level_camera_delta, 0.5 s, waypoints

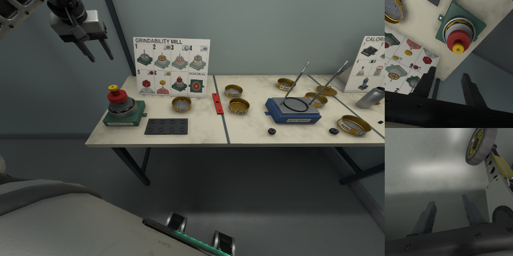R 327 785 -134, -4 98 20, -98 0 -19, 50. L -314 174 474, -11 92 38, -96 1 -29, 50. Base. Camera 1273, 0 76 65, 100 0 0

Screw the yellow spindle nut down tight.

done
